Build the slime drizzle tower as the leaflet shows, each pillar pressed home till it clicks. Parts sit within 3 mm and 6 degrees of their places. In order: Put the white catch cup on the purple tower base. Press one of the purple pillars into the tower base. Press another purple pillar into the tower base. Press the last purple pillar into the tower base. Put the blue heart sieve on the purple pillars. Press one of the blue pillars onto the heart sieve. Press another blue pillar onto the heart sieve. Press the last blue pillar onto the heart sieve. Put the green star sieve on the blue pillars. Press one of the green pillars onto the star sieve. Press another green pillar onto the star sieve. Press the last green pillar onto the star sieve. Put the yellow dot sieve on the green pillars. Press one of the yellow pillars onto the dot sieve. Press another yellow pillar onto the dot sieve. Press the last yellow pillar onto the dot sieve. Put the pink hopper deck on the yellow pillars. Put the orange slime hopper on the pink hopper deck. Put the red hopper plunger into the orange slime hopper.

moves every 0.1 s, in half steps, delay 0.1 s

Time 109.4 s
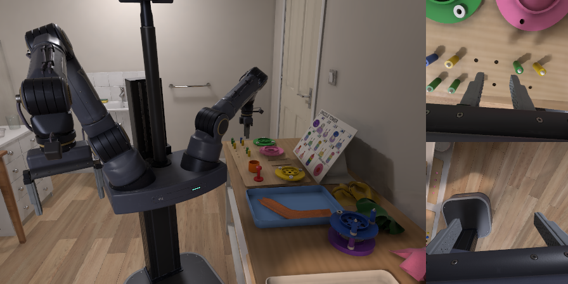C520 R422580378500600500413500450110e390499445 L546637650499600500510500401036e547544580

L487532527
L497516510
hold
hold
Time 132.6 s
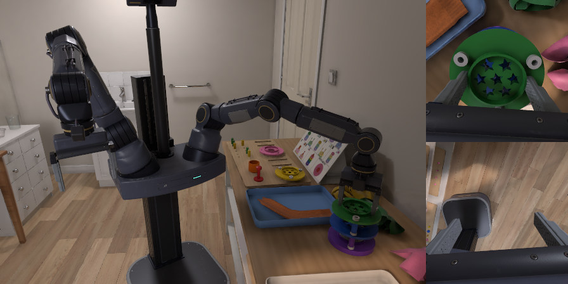C520 R421580402500600500413500450110e389499470 L612630441500600500581500441096e550553485

L499498502
hold
L497482505500498500500
L496456512500492500500
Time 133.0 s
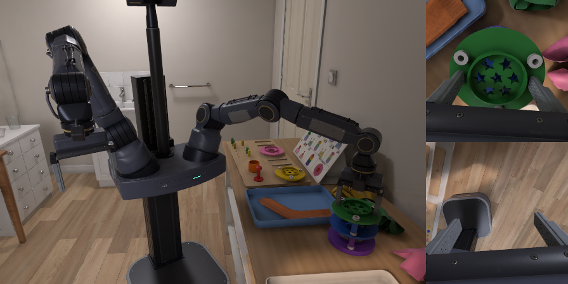C520 R421580402500600500413500450110e389499470 L612629441500600500581500442098e550552486

L488444534500494500497
L475454568500502500507
L462470595500508500497
L457484608500510500500e459404538
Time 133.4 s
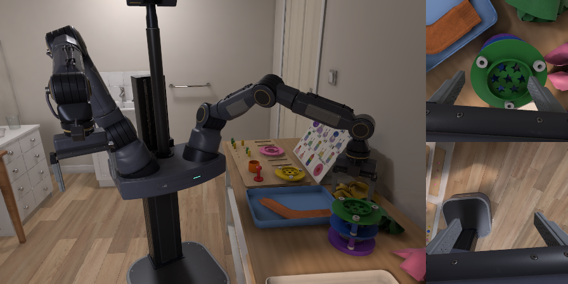C520 R421580402500600500413500450110e389499470 L608620453500600500581500442095e544534491

L457496608500512500494e466422541
L458500607500512500504
L460502607502512501497
L461504610502512501500
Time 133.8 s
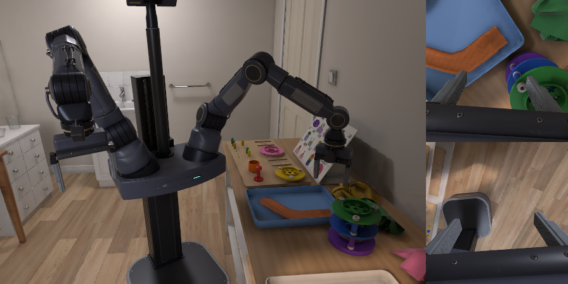C520 R421580402500600500413500450110e389499470 L599619476501600500576499435089e538518501

L461508610502510501494
L459512609502510501504
L458512607502512501497
L460512603500512500500
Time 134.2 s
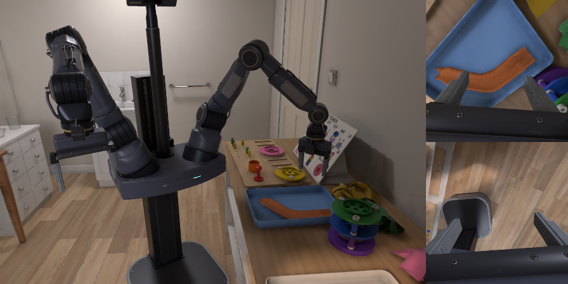C520 R421580402500600500413500450110e389499470 L591622498500600500570500429083e536510514

L461512606500512500494
L464510605500510500500
L465506603502510501497
L464504609502510501500
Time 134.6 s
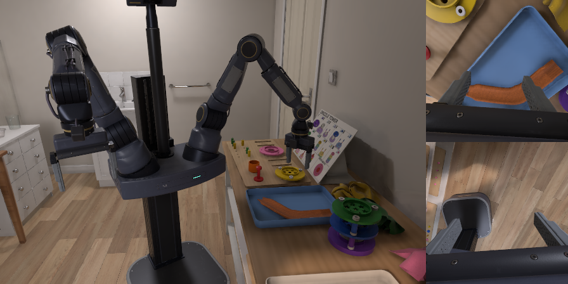C520 R421580402500600500413500450110e390499470 L583624520500600500564500423074e535504528

L463504607500512500497
L462506608500512500500
L460508612502512501497
L461510610502510501500
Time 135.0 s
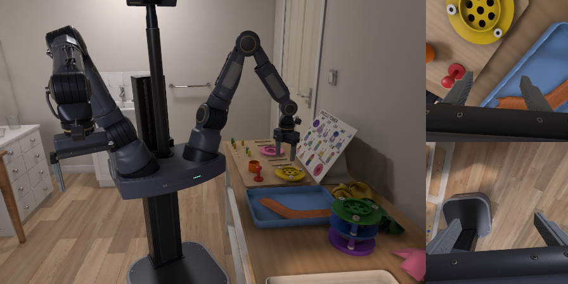C520 R421580402500600500413500450110e390499470 L576626543500600500557500418068e533501542

L460512607500510500497
L460512607500512500500
L462510608502512501497
L462510608502512501500
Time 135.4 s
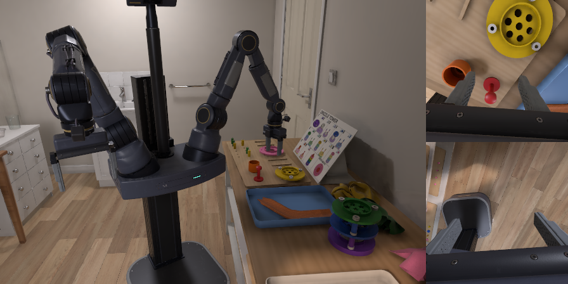C520 R421580402500600500413500450110e390499470 L568628566500600500550500414062e533501551

L464510605500512500497
L465510607500512500500
L463510607502512501497
L459510609502512501500
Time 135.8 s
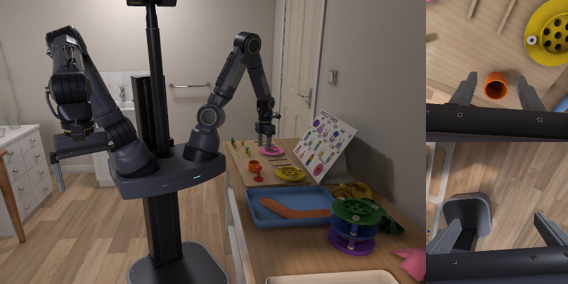C520 R421580402500600500413500450110e390499470 L560630588500600500543500410056e537504557

L459510609500512500497
L461510610500512500500
L462512608500512500497
L461512606502512501500
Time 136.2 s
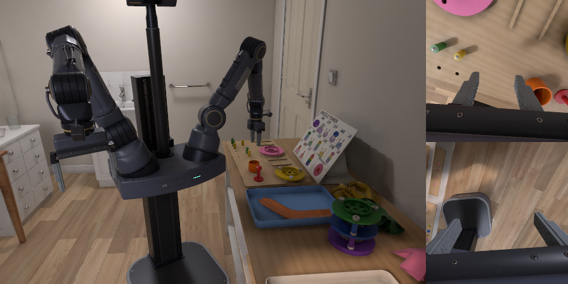C520 R421580402500600500413500450110e390499470 L552633610500600500535500406050e544511566

L459510605503512499497
L459508609501512498500
L459508609500510500497
L460508607500512500500
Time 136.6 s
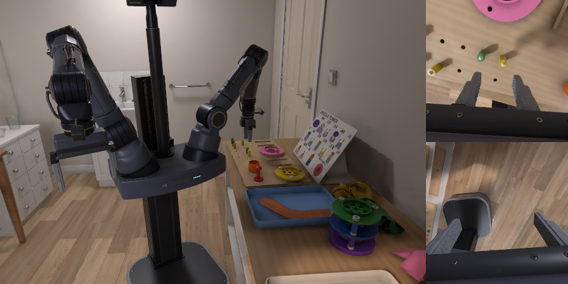C520 R421580402500600500413500450110e390499470 L544635633500600500528500404044e548520579

L460508607500512500497
L460510607503512499500
L461510606503510499497
L459510605500510500500e486560569
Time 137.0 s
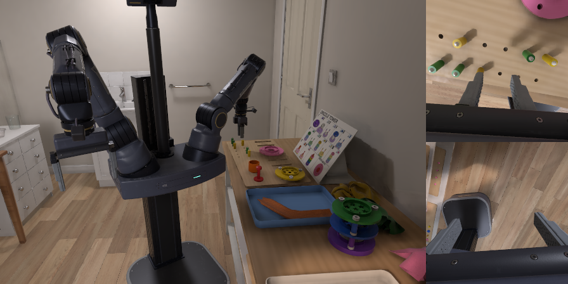C520 R421580402500600500413500450110e390499470 L536637655500600500519500402038e547531595

L460510603500512500497e480564568
L461512601503512499500
L466520586503510499500
L480532555
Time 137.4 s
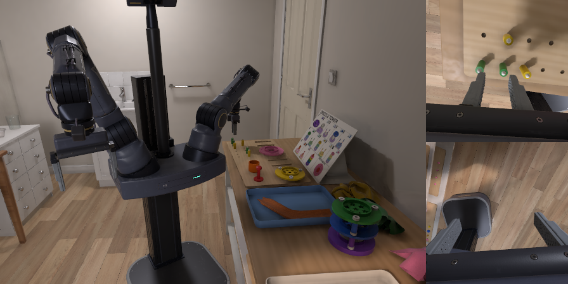C520 R421580402500600500413500450110e390499470 L529640676500600500511500401035e541544609

L490532529
L496516512
hold
hold
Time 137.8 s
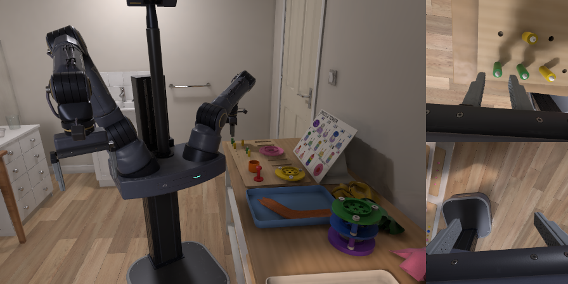C520 R421580402500600500413500450110e390499470 L527645680500600500511500401035e539549612

hold
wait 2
L501498498
hold
hold
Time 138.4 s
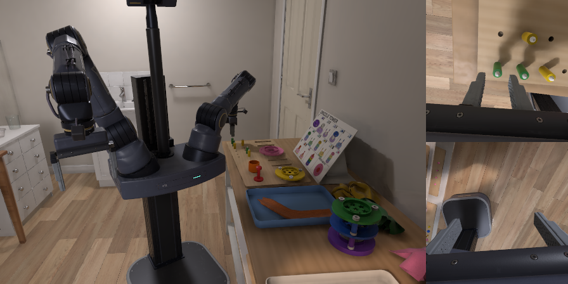C520 R421580402500600500413500450110e390499470 L527644680500600500511500401035e540549612

L500500500
hold
L500502500
L499522497
L499542497
L501548498
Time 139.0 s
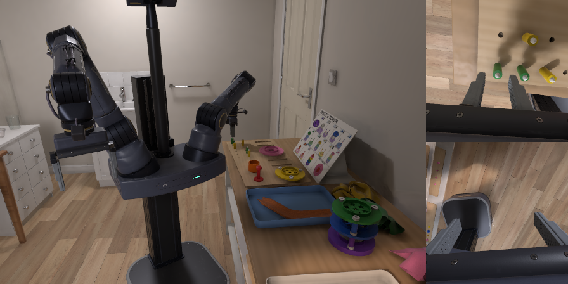C520 R421580402500600500413500450110e390499470 L528648680500600500511500401035e540551613

L500542500
L500524500
L500508500
hold
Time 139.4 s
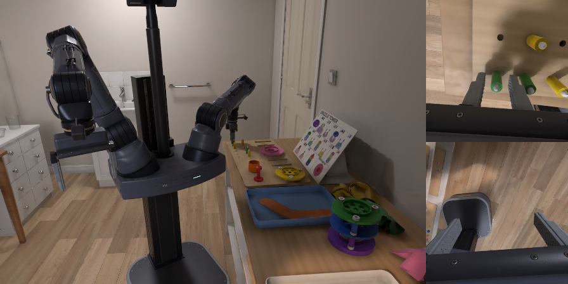C520 R421580402500600500413500450110e390499470 L528655680500600500511500401035e539555615

L498498499500500500465
hold
hold
hold
hold
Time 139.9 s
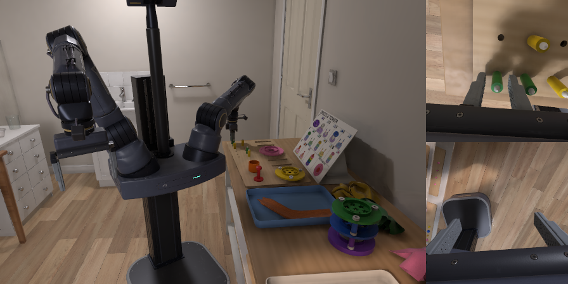C520 R421580402500600500413500450110e390499470 L528655680500600500511500401019e539555615

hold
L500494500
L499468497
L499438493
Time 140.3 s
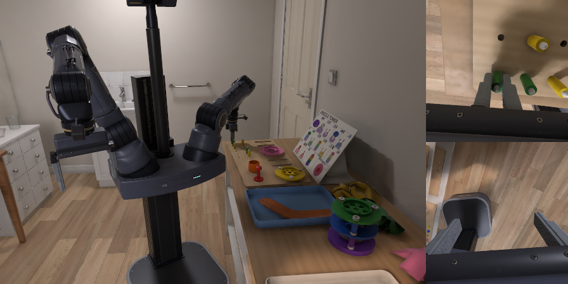C520 R421580402500600500413500450110e390499470 L528654680500600500511500401014e539554614

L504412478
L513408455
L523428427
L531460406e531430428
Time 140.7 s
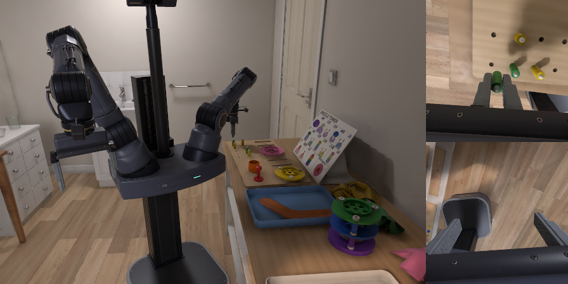C520 R421580402500600500413500450110e390499470 L530637674500600501511501401016e542538604

L535480393e530438426
L537490389
L538490387
L535488393
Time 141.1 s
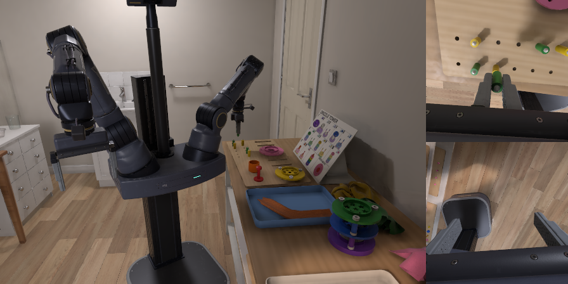C520 R421580402500600500413500450110e390499470 L537633651500600501511501401014e547525588

L534488392
L535490390
L536488391
L536486391
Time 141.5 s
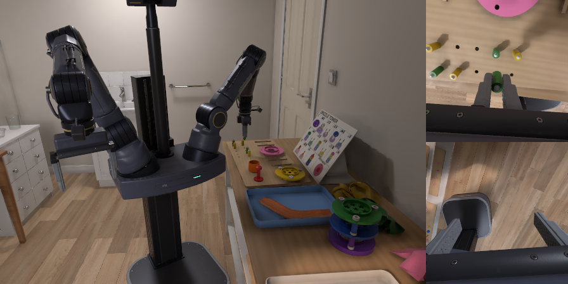C520 R421580402500600500413500450110e390499470 L545631628500600501511501401014e544513573

L534486392
L532488391
L532490391
L534490392
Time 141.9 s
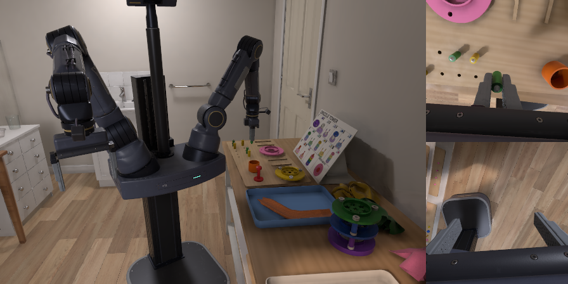C520 R421580402500600500413500450110e390499470 L552628605500600501511501401014e536504562

L535488394
L535486394
L535488393
L536488391498500499500
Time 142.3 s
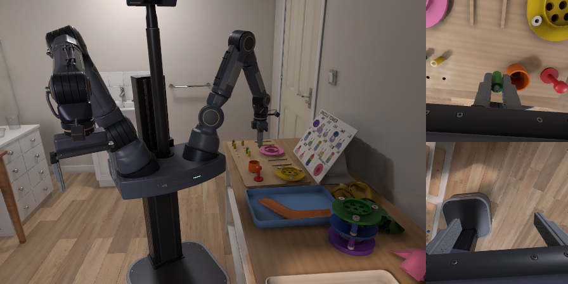C520 R421580402500600500413500450110e390499470 L559626583500600501510501401014e527499559

L538490392
L540488393
L538490392
L536490391
